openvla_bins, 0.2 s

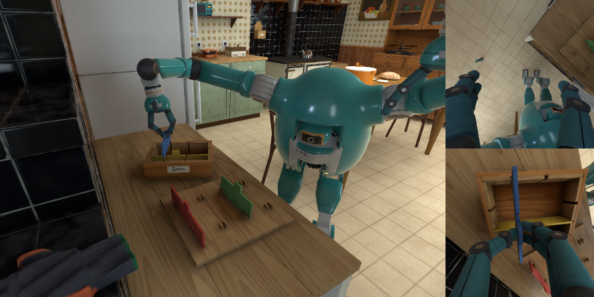R -218 -57 933, 13 88 45, 99 -14 -2, 0, tips 0 -9 144, 12 8 145, -12 8 145. L 429 -73 516, 0 90 44, -91 -19 38, 126, tips 0 75 145, 12 -74 147, -12 -74 147. Camera 512, 0 -90 -44

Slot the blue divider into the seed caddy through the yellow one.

128 135 131 128 128 128 0 128 128 128 128 128 128 128 128 128 128 128 128 128 128 128 255 128 128 128 128 128 128 128 128 128
